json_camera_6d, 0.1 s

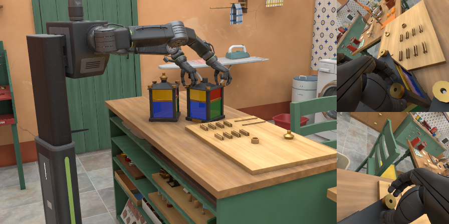R 277 -148 1955, 3 97 26, 98 3 -21, 35, tips 12 15 104, 20 63 105, 5 64 105, -9 34 56, -18 33 50. L 102 -141 1944, 3 96 26, -78 -14 60, 36, tips 14 -14 104, 20 -63 105, 5 -63 105, -8 -34 52, -18 -34 46. Base. Camera 572, -3 -96 -26
{"right": {"position": [0.277, -0.148, 1.955], "rotation": [0.206, -0.260, 0.943, 0.978, 0.026, -0.206], "gripper": 0.035, "thumb": [0.012, 0.015, 0.104], "index": [0.020, 0.063, 0.105], "middle": [0.005, 0.064, 0.105], "ring": [-0.009, 0.034, 0.056], "little": [-0.018, 0.033, 0.050]}, "left": {"position": [0.102, -0.141, 1.944], "rotation": [-0.620, 0.224, -0.752, -0.784, -0.140, 0.605], "gripper": 0.036, "thumb": [0.014, -0.014, 0.104], "index": [0.020, -0.063, 0.105], "middle": [0.005, -0.063, 0.105], "ring": [-0.008, -0.034, 0.052], "little": [-0.018, -0.034, 0.046]}, "base": [0.000, 0.000, 0.000]}

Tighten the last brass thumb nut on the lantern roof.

{"right": {"position": [0.278, -0.148, 1.955], "rotation": [-0.037, -0.258, 0.966, 0.999, -0.037, 0.028], "gripper": 0.035, "thumb": [0.012, 0.015, 0.104], "index": [0.020, 0.063, 0.105], "middle": [0.005, 0.063, 0.105], "ring": [-0.008, 0.035, 0.055], "little": [-0.017, 0.033, 0.050]}, "left": {"position": [0.102, -0.140, 1.945], "rotation": [-0.412, 0.250, -0.876, -0.911, -0.082, 0.405], "gripper": 0.036, "thumb": [0.013, -0.015, 0.104], "index": [0.020, -0.063, 0.105], "middle": [0.005, -0.064, 0.105], "ring": [-0.008, -0.034, 0.056], "little": [-0.018, -0.033, 0.049]}, "base": [0.000, 0.000, 0.000]}
